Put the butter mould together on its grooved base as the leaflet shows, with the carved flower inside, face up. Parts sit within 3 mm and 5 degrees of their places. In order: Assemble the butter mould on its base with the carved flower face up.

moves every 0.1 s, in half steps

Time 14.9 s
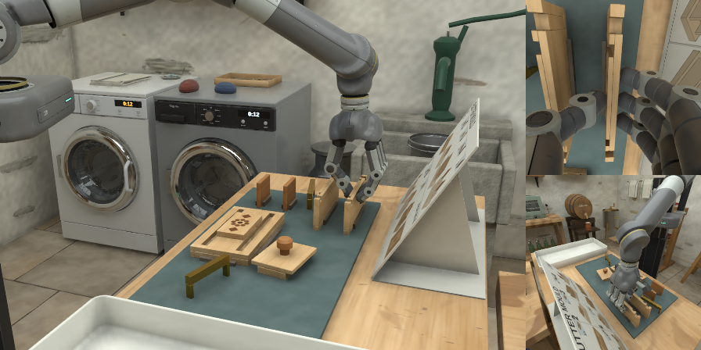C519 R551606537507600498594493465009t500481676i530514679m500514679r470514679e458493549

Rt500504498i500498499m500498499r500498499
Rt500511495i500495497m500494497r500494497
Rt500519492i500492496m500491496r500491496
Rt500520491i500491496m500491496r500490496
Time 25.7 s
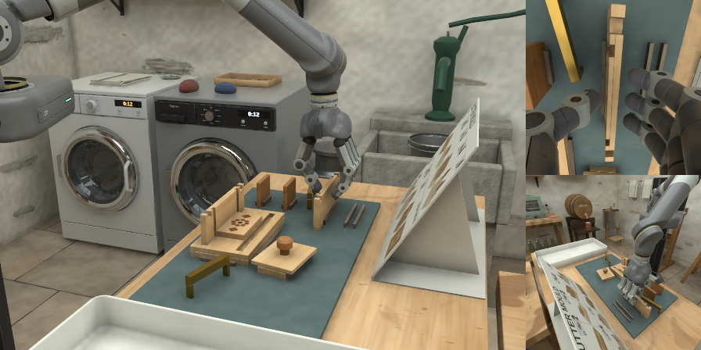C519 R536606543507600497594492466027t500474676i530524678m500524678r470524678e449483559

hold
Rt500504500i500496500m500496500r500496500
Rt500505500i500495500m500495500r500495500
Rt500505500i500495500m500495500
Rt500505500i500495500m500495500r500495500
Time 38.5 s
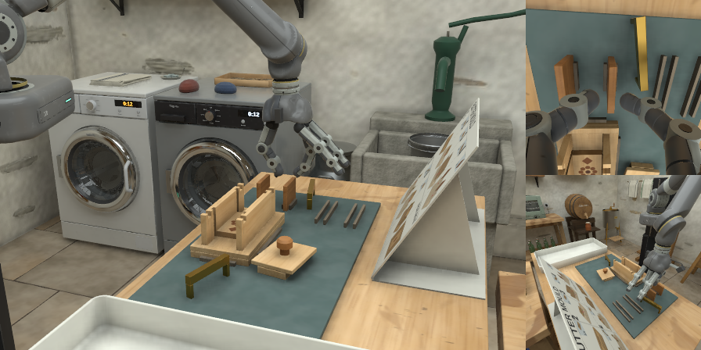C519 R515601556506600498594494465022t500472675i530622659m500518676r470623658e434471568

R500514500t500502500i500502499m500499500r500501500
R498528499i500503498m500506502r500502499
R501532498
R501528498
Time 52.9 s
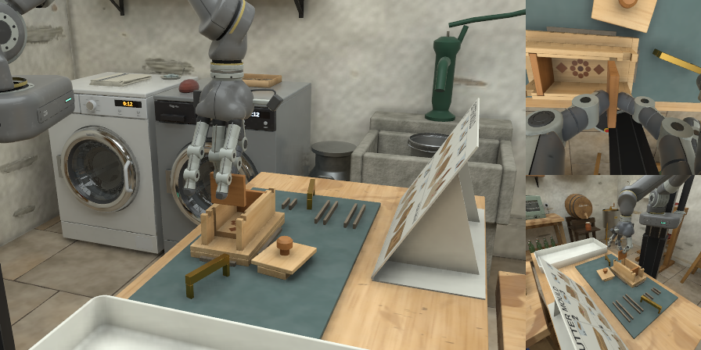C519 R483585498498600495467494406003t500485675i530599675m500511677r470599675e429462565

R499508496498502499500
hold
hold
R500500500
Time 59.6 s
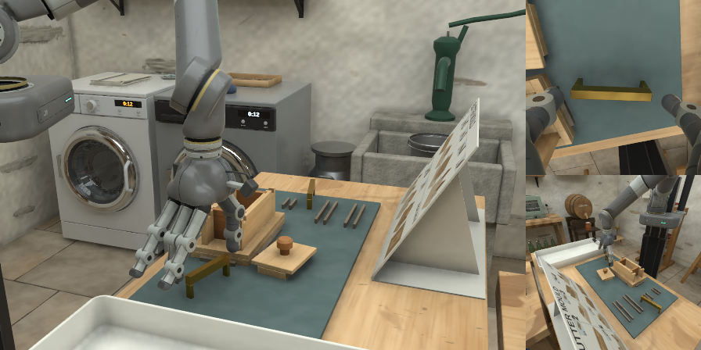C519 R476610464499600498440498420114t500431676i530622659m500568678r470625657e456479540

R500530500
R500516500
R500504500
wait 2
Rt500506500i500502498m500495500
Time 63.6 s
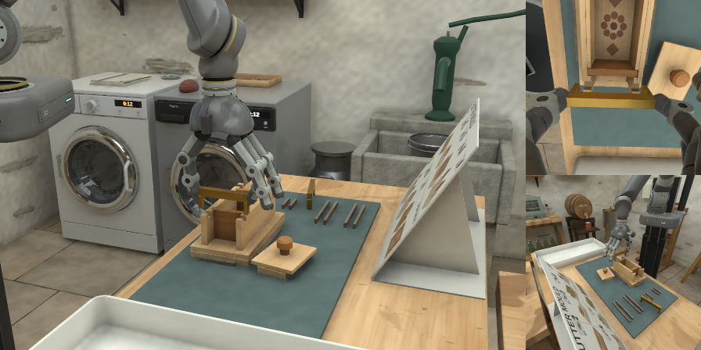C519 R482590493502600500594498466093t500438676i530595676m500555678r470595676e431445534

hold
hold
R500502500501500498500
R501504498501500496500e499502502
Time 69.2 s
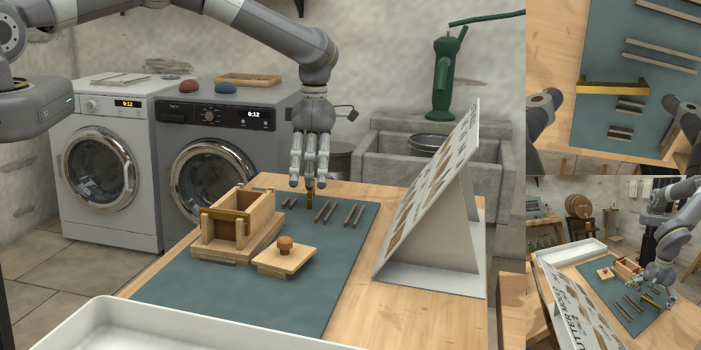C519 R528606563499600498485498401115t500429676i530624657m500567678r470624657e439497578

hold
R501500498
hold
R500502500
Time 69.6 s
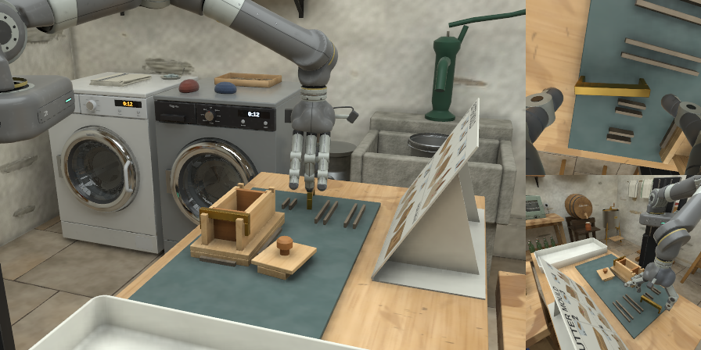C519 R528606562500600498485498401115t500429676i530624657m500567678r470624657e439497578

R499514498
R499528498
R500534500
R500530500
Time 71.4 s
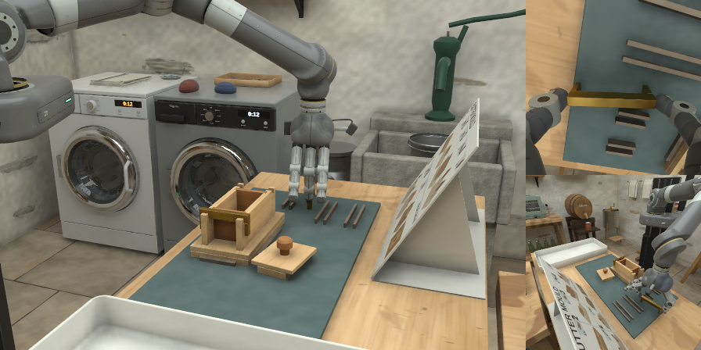C519 R528613562500600498485498401098t500437676i530624657m500558678r470625657e440501578

Rt500506500i500498502m500488500r500498502
Rt500514500i500493506m500475498r500494505
R500498500t500521500m500466496r500493506
R500482500i500492506r500492506
R500462500t500524499i500492506m500467495r500492506
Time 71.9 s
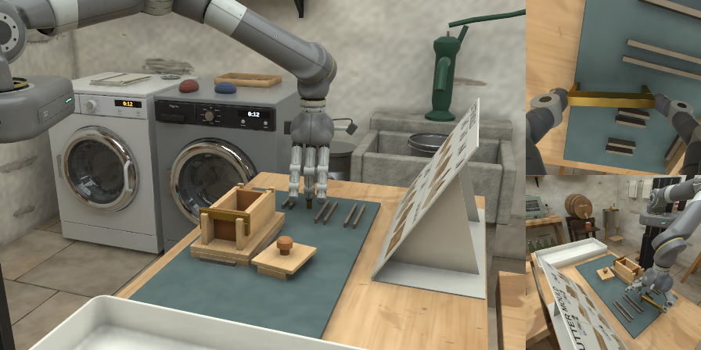C519 R528612562500600498485498401094t500438676i530618663m500555678r470618663e440500578

R500438500i500492506r500492506e486472505
R499422498500498500500i500492505r500492505e485462502
R490416489500488500500i500492505r500492505
R479422480500476500500i500492505r500492505
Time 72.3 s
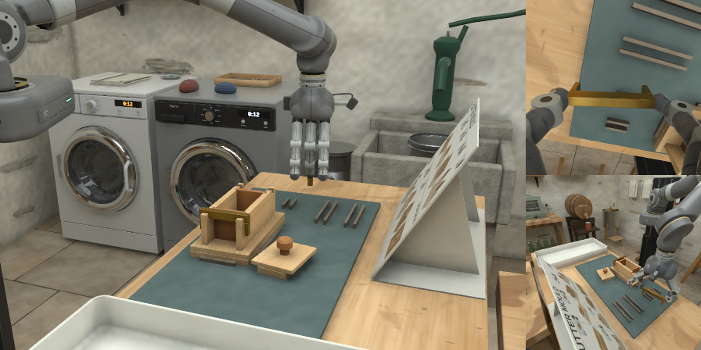C519 R527596561501600498489498401093t500438676i530608670m500555678r470608669e436491579

R464442464499458502500i500492505r500492505
R453466452499442502500i500492504r500492504
R446486446499436502500
R444494446499436502500
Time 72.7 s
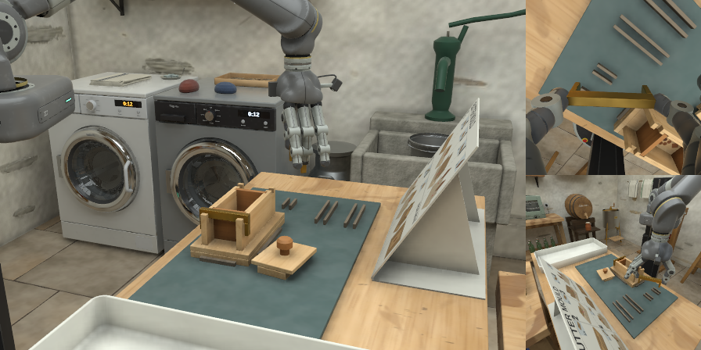C519 R517588552501600499529498404093t500438676i530599675m500555678r470599675e431474574

R444498446498436501500i500496502r500496502
R447498444498436501500e485444465
R446498446499434502500e488446460
R446498446499436502500
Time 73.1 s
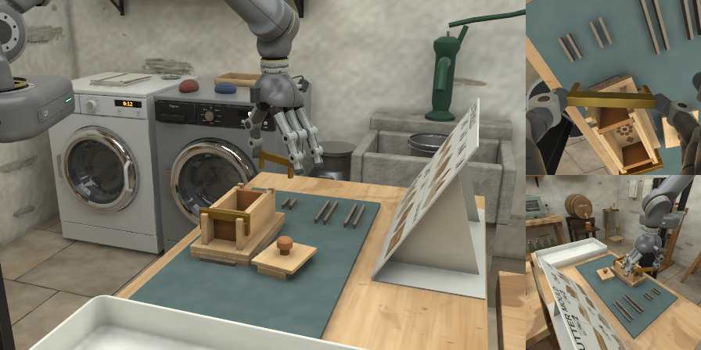C519 R505588540502600499573498431093t500438676i530595676m500555678r470595676e428461565

R449498449498442499500
R456500457498448499500
R470508471499466502500
R485516486499484502500
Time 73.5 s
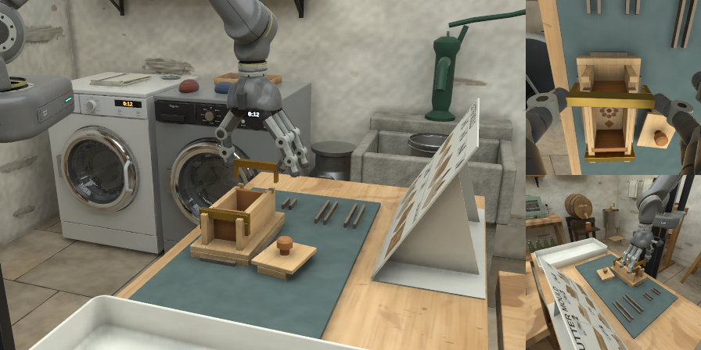C519 R496588530503600499593497463093t500438676i530595677m500555678r470595676e426452556

R495512495499494502500
hold
hold
hold
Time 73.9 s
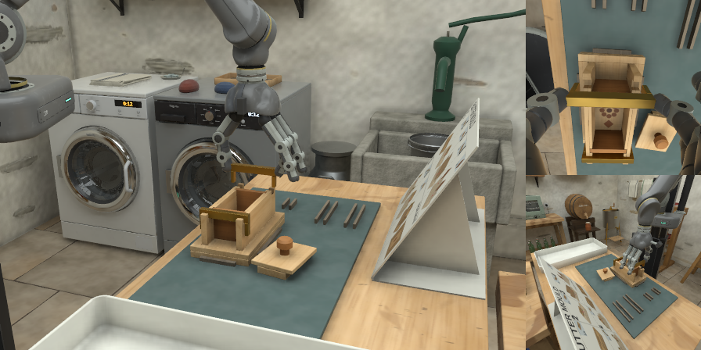C519 R495590530502600499594498466093t500438676i530595677m500555678r470595676e427452555

R500502500501500498500
R500504500501500496500
R500506500
R500506500
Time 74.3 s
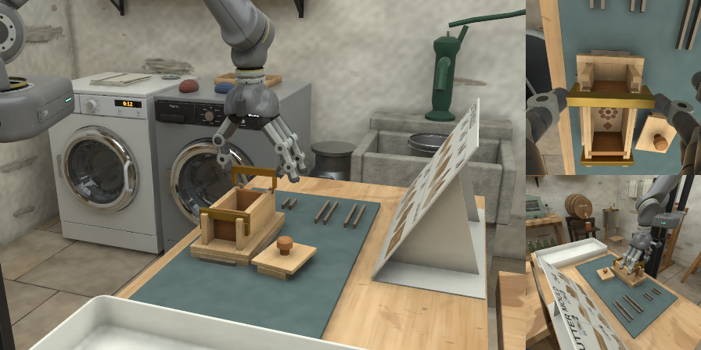C519 R495591530504600500594496466093t500438676i530595677m500555678r470595676e427452555

R500506500
R498506499
hold
hold
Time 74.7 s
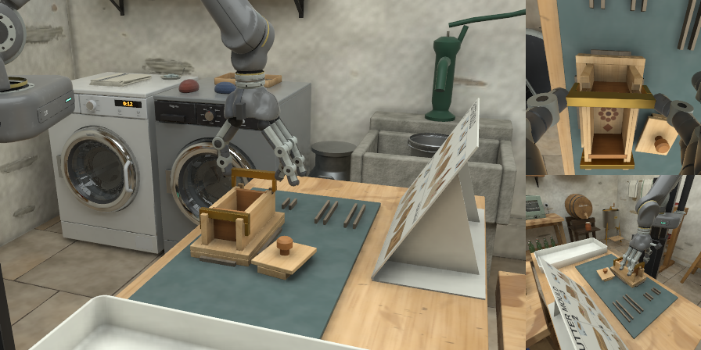C519 R495593530504600500594496466093t500438676i530595677m500555678r470595676e428453555

hold
R500514500501498498500
R500528500
R501528498
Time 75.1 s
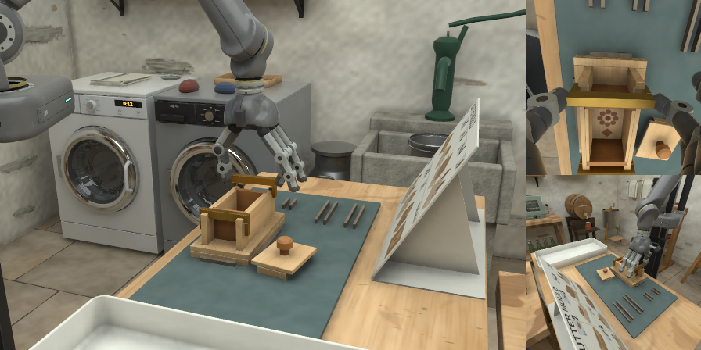C519 R495597530504600500594496467093t500438676i530595677m500555678r470595676e430454555

R500522500
R498518499
R500514500
R500508500
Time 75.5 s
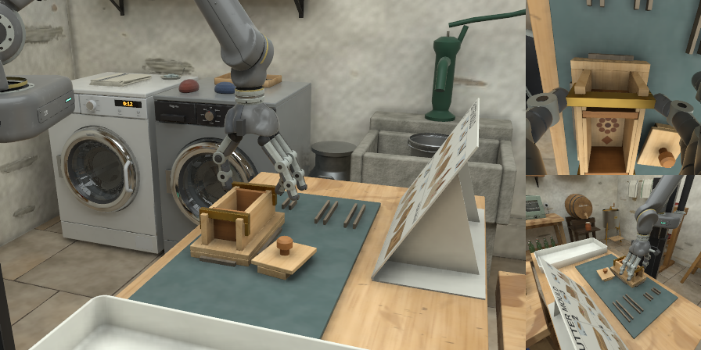C519 R495601530504600500594496467093t500438676i530595677m500555678r470595676e432457555

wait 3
Rt500517499m500475497
Rt500506500m500491500
Rt500499500m500501500
Rt500498500m500502500
Rt500496501m500502500
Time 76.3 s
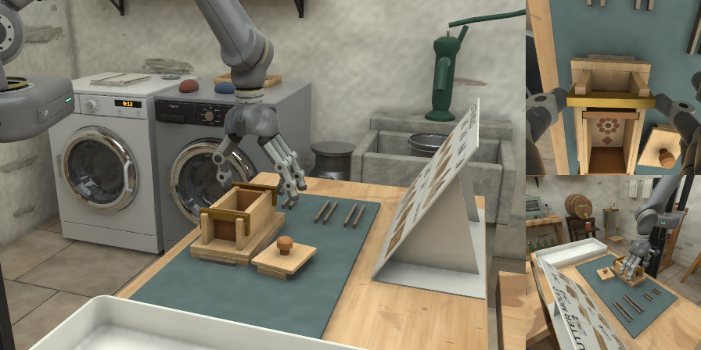C519 R495601530504600500594496467097t500437676i530595677m500557678r470595676e433457555

Rt500496501m500503500
Rt500496501m500503500
R500500500t500499500i500504498m500504500r500504498
R500498500t500498500i500516491m500509500r500516491
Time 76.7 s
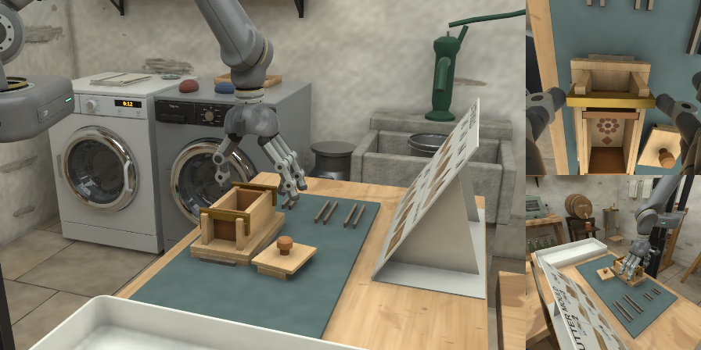C519 R495601530504600500594496467105t500433677i530596676m500561678r470596676e433457555

R500484500i500520488r500520488
R500470500i500520487r500520487e481488507
R500466500t500499499i500515489r500515489e480488507
R500472500i500511492r500511492e483488502
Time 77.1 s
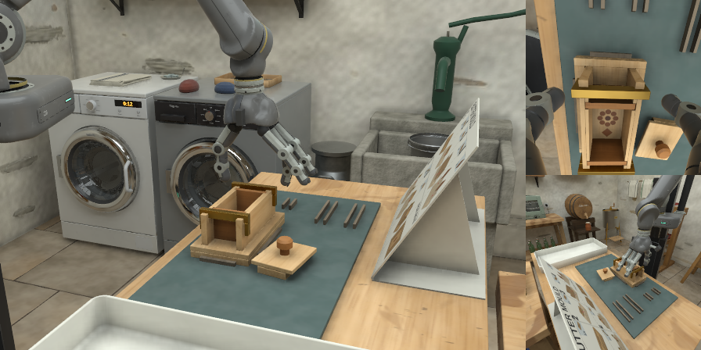C519 R495595530505600500594495467114t500431676i530619662m500568678r470619662e429454555

R501484498t500499499i500507494r500507494e492492500
Ri500504497e498498499
Rt500499500
Ri500504497r500501499
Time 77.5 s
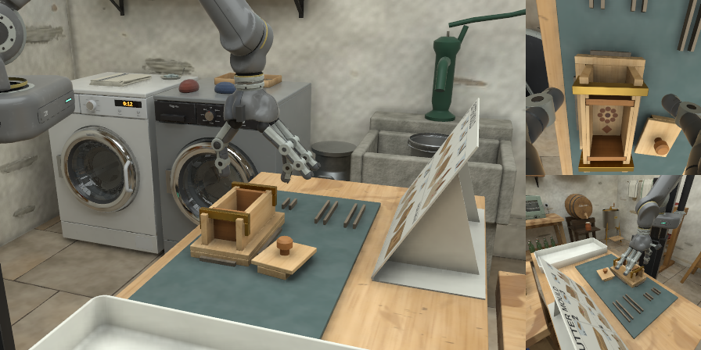C519 R495593530504600500594496467115t500430676i530623658m500568678r470624657e428453555

R501498498t500504500i500502498m500496500
R503494488500496500500t500512500m500489500
R509490475500490500500m500489500
R515492452500482500500t500509500m500488500
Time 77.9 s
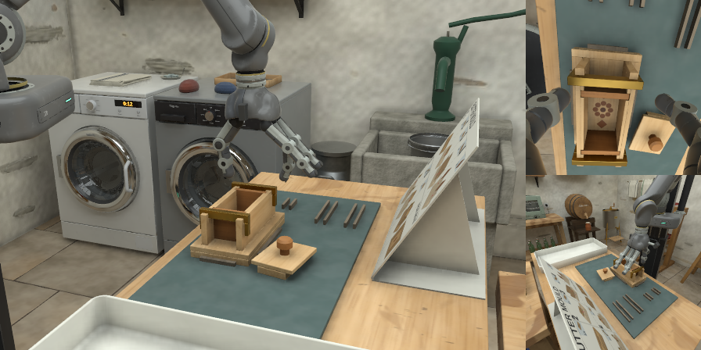C519 R496592526504600500596496472096t500439676i530622659m500559678r470624657e429452553

R521496431500476500500t500505500m500488500
R527498416498470499500t500504500m500488500
R531500409498466499500t500506500m500488500
R529500406499466502500t500508500m500488500
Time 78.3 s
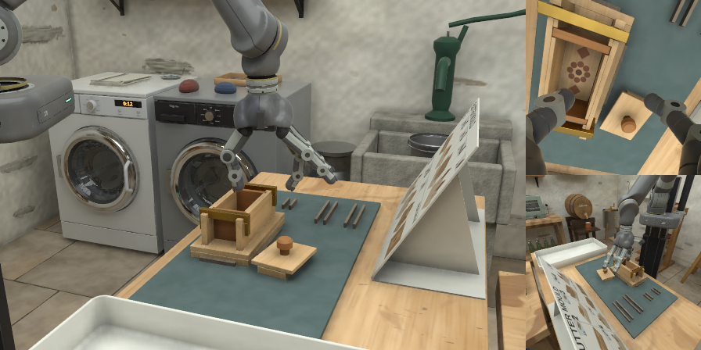C519 R502592507504600500600496496078t500444676i530622659m500545678r470624657e436452541

R529500406500466500500t500509500m500488500
R529504408500466500500t500511500m500490500e535514439
R527512416500470500500t500512500m500495500
R520530435498478499500t500512500m500496500
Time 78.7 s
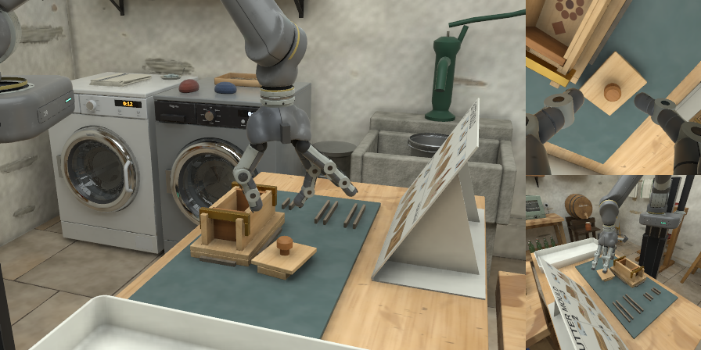C519 R508594488503600501598497521056t500455676i530622659m500535678r470624657e445456526

R514544456499484498500t500507500m500499500
R506542479t500504499i500501499m500491498r500498502
R502534492t500503500i500503497m500499500r500501500
R500518500500500500500t500504499i500502498m500494499r500500501
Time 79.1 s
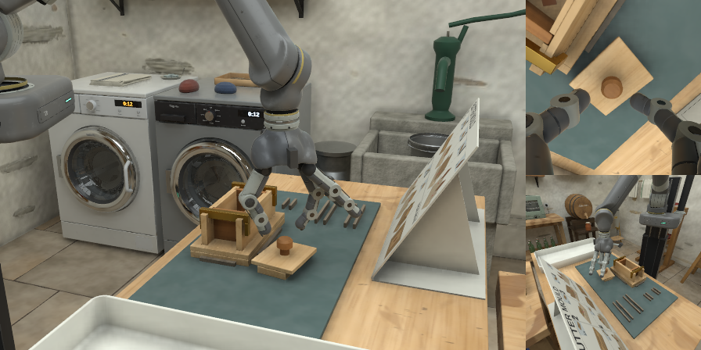C519 R509603483504600501597496526045t500461676i530622660m500530678r470624657e450461520

Rt500510498i500499500m500489497r500494505
Rt500501500i500503497m500501500r500499500
Rt500501501i500505496m500506501r500502498
R500502500r500507494
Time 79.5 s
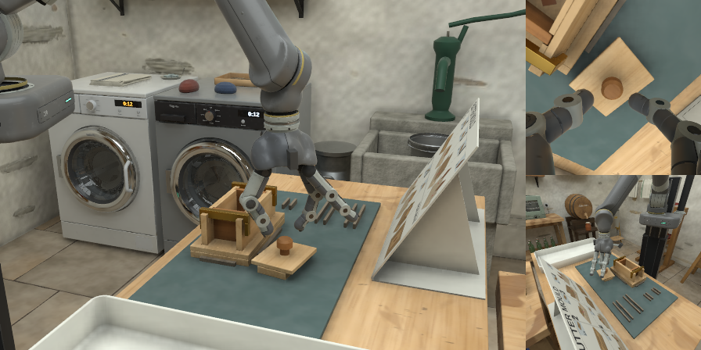C519 R510603483504600501596496526042t500465676i530622660m500530677r470620662e451462520

R500518500i500505496
R498534499
R498538499
R500534500499498498500i500501499
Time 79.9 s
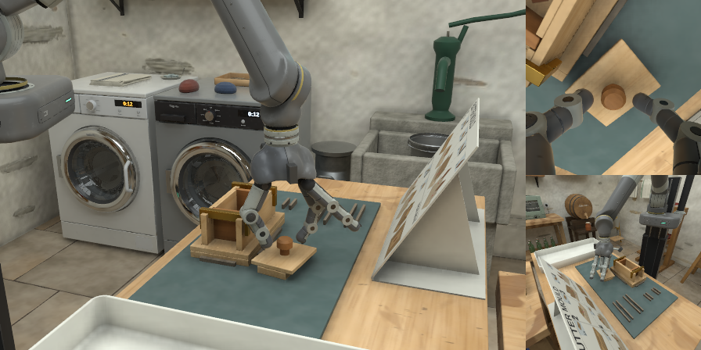C519 R509610483504600501596496526045t500465676i530623659m500533678r470625657e453465519

R500520500
R498506499500500500500
Ri500502498
hold
Rt500505500m500496500
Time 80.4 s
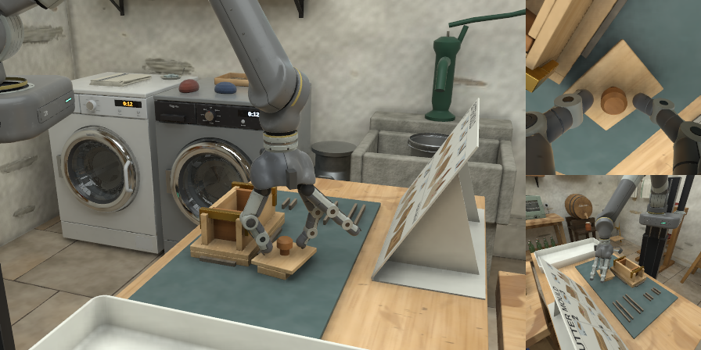C519 R509611483504600501596496526045t500465676i530623659m500533678r470625657e454466519

Rt500506500m500495500
Ri500502498
Rt500506500m500495500
Rt500506500m500495500
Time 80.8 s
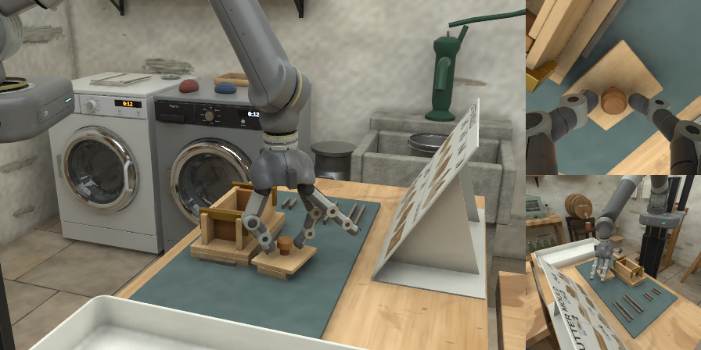C519 R509611483504600501596496526032t500471676i530622659m500527678r470625657e454466519

Rm500495500
Rt500506500m500495500
Rt500501500m500499500
Rt500508497i500501499m500489496r500498502
Rt500514494i500497502m500478491r500494505
R502498501t500519492i500493505m500471488r500490508
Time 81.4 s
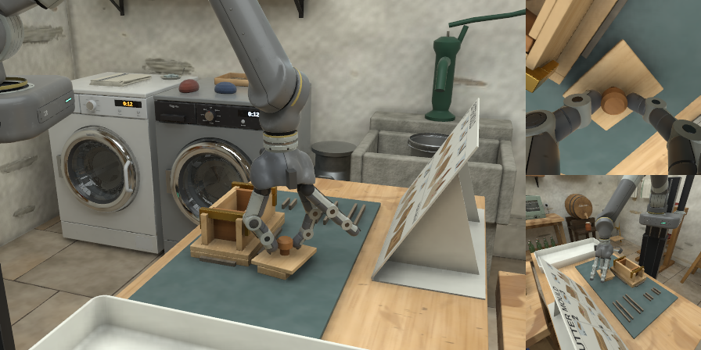C519 R509611483504600501596496526025t500476676i530620661m500524678r470623658e454466519

R500482500i500492506
R500462500t500518493i500494504r500492506
R500438500i500498502m500472488r500492506e474466514
R498422499r500492505e466458518
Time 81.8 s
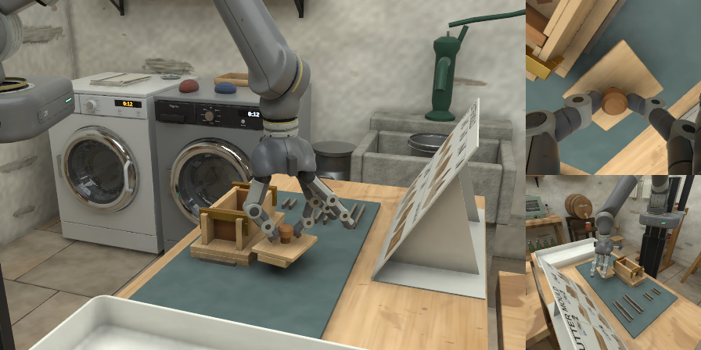C519 R510603483504600501596496526024t500476675i530606671m500523677r470613667e451462520

R494416509500498500500i500502499r500492505e459452516
R487418519r500492505e454450517
R469438539500494500500r500492505e448450523
R450460561499488502500
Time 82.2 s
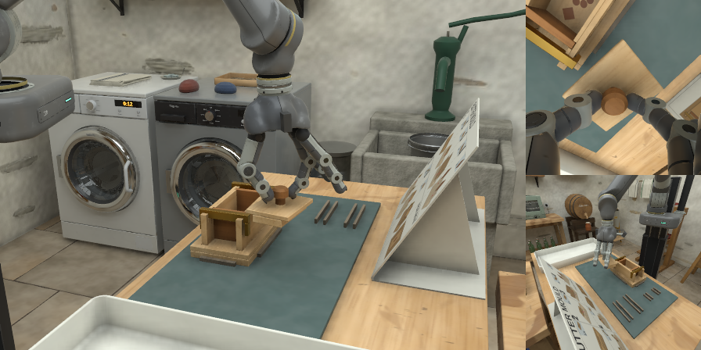C519 R506587488505600501596495529024t500476675i530608670m500523677r470603673e440450524

R441480575499486502500
R439494581499486502500
R440502579499486502500
R448506569500488500500
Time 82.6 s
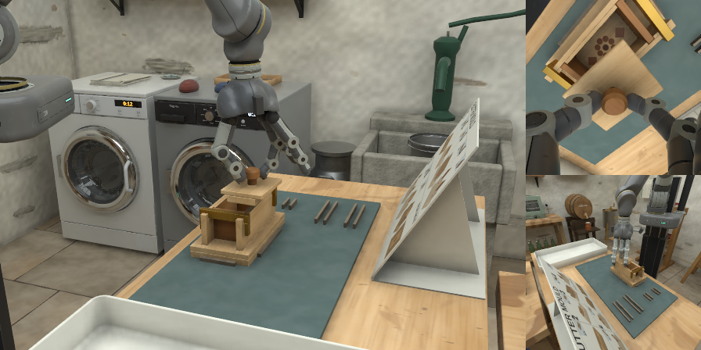C519 R492584505505600501592495539024t500476675i530607671m500523677r470600675e428442530

R466516543500492500500
R485526519501496502500
R497518505
R500506500
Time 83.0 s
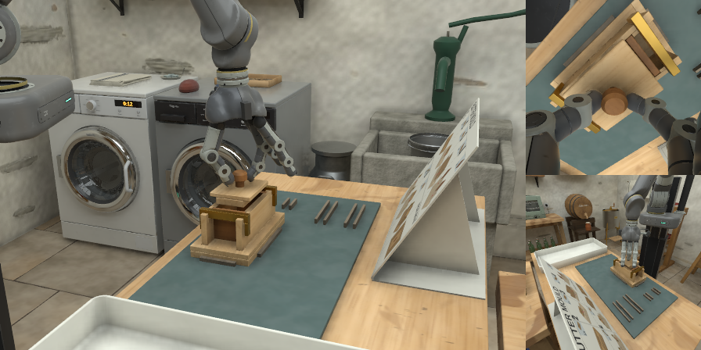C519 R488589511504600501590496543024t500476675i530607671m500523677r470600675e427442532

hold
R500498500
hold
hold
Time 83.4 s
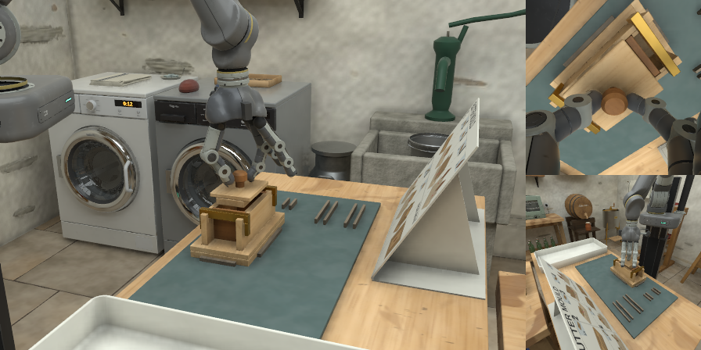C519 R488589511504600501590496543024t500476675i530607671m500523677r470600675e428442532

R500502500501500498500
R500506500
R500508500
R500506500
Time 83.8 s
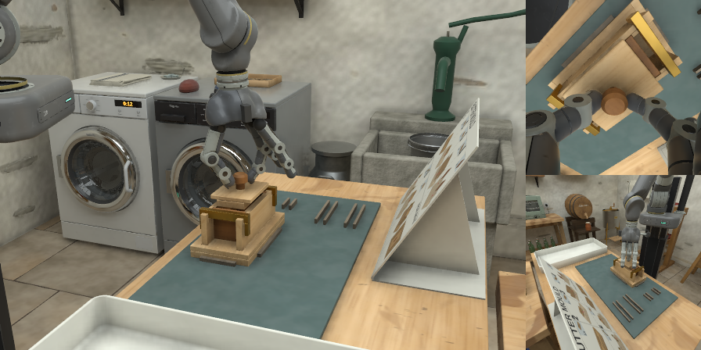C519 R488590511505600502590495543024t500476675i530607671m500523677r470600675e428442532

R500506500
R498506499
hold
hold
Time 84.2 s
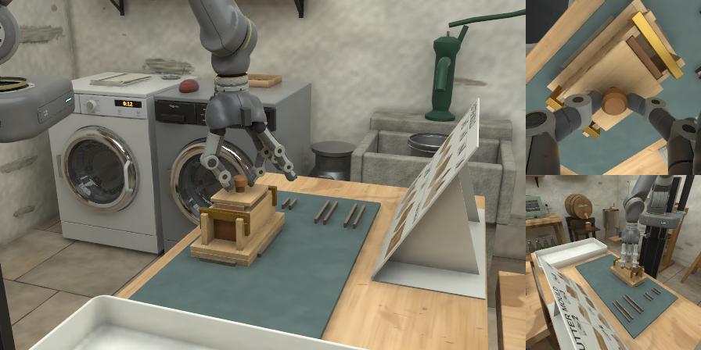C519 R488591511505600502590495543024t500476675i530607671m500523677r470600675e429443531

hold
R500504500
R500510500
R500512500
R498510499e507508504
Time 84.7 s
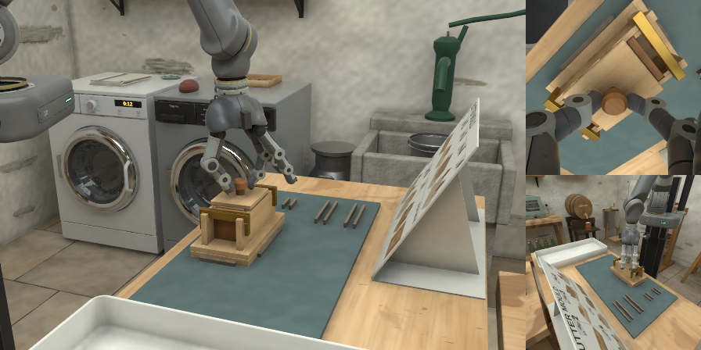C519 R488593511505600502590495543024t500476675i530607671m500523677r470600675e430444531

Re503504505
R500500500
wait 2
Rt500514495i500501500m500478492
Rt500505499m500492498
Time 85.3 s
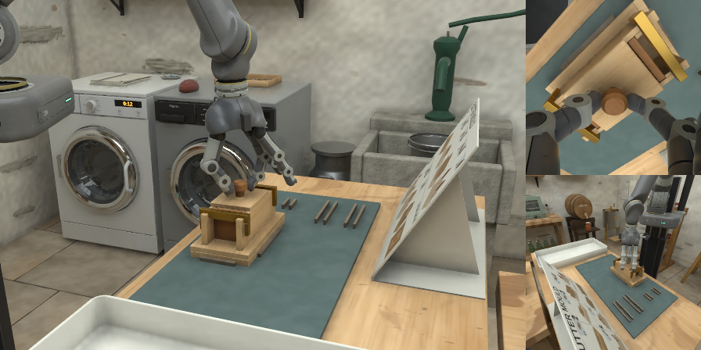C519 R488594511505600502590495543024t500476675i530607671m500523677r470600675e431444532

Rt500499500m500501500
Rt500498500i500501500m500502500
R500502500t500497500i500498502m500503500
Rt500496500m500504500
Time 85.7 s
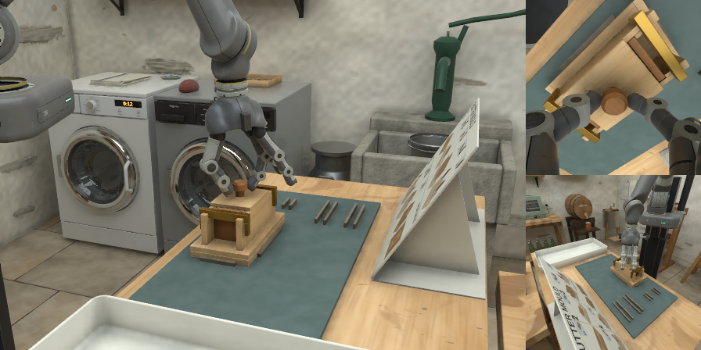C519 R488594511505600502590495543029t500474676i530608670m500526678r470600675e431444532

Rt500490500i500508494m500508500r500512493
Rt500492500i500508494m500506500r500518488
Ri500516488r500518488
Rr500513490
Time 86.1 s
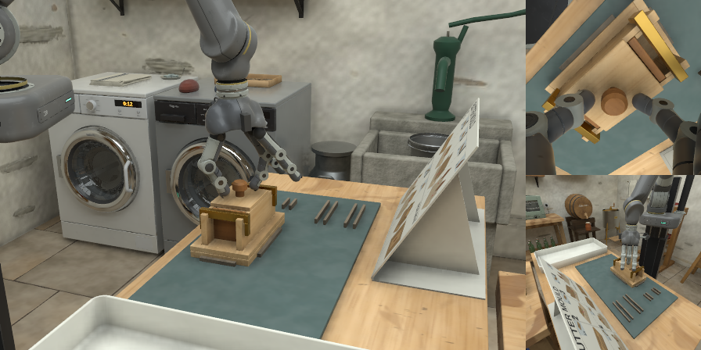C519 R488594511505600502590495543043t500466676i530611668m500533678r470614666e431444532

R500498500r500509492
R500484500i500505496r500506495
R500466500i500505496r500504496
R496446499i500505496
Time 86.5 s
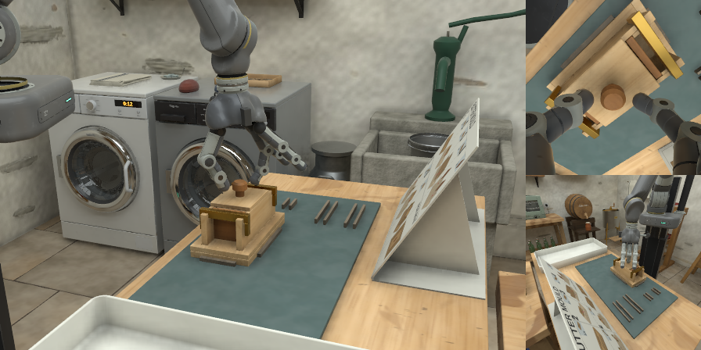C519 R488590511505600502590495543044t500465676i530620662m500533678r470624657e428442532

R492432498i500505496
R482424499
R469422500i500502498r500503497
R459428499i500502498r500503497
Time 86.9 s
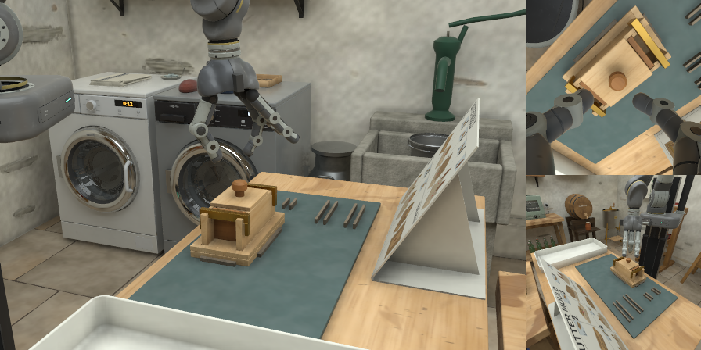C519 R484574511506600502590494543044t500465676i530623659m500533678r470619662e414433529

R453438498r500503497
R463456498i500503497r500503497
R477472500r500503497
R489488501r500503497
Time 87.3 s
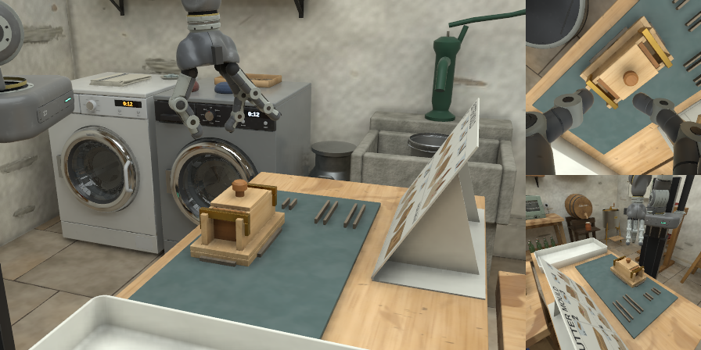C519 R476563511506600502590494543044t500465676i530622659m500533678r470617664e400427524

R498496499r500504496
hold
R500500500r500506495
hold
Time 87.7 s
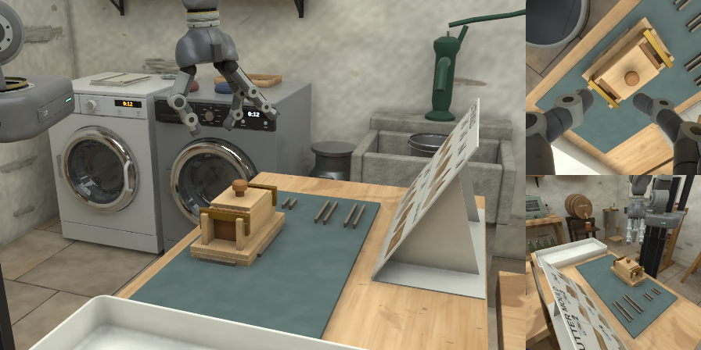C519 R475563511505600502590495543044t500465676i530622659m500533678r470616665e400427523

hold
Rr500505496
Rr500505496
Rr500505496
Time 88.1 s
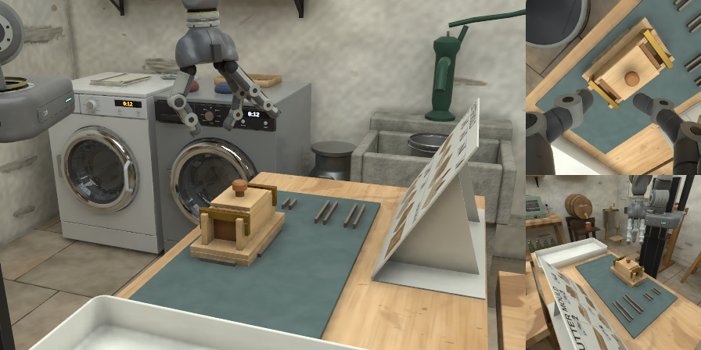C519 R475563511505600502590495543044t500465676i530622659m500533678r470620661e400427523

Rr500505496
hold
hold
Rr500502498
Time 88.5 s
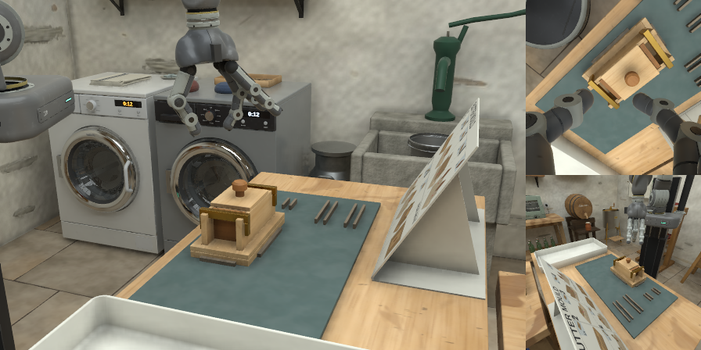C519 R475563511505600502590495543044t500465676i530622659m500533678r470623659e400427523

hold
hold
hold
hold
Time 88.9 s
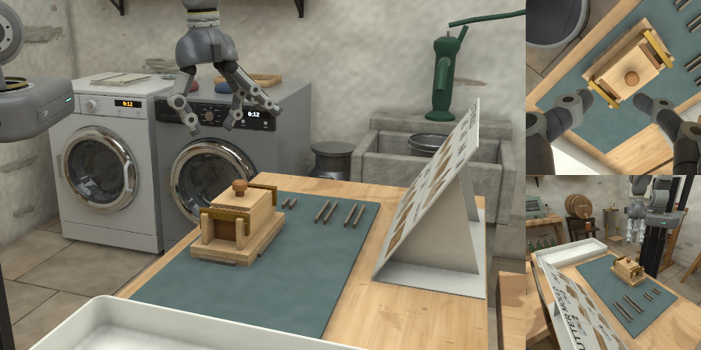C519 R475563511505600502590495543044t500465676i530622659m500533678r470623659e400427523

done
